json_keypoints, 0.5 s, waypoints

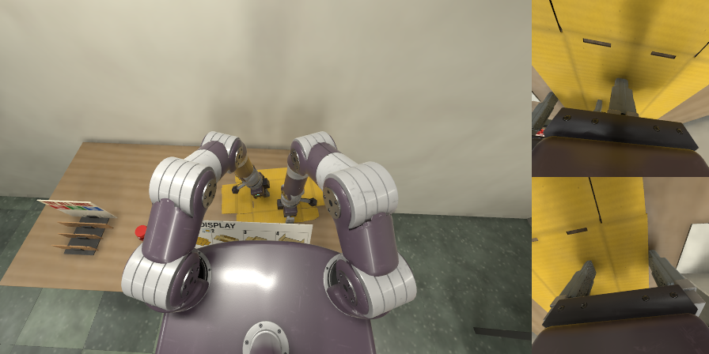R 364 -78 14, 4 1 -100, -99 -12 -4, 94. L 444 13 19, 4 -34 -94, 99 11 1, 0. Base. Camera 5 2 915, 51 1 -86, 3 -100 0
{"right": {"points": [359.7, -79.1, 134.0, 420.6, -71.5, 16.2, 307.5, -85.2, 12.0]}, "left": {"points": [438.3, 54.2, 131.2, 453.5, 14.2, 18.7, 433.6, 12.1, 18.5]}, "base": [0.0, 0.0, 0.000]}

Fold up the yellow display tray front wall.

{"right": {"points": [364.3, -77.0, 133.8, 428.4, -69.3, 17.7, 315.5, -83.0, 10.4]}, "left": {"points": [437.1, 53.7, 119.4, 451.4, 14.1, 6.6, 431.5, 12.0, 6.6]}, "base": [0.2, 0.0, 0.000]}
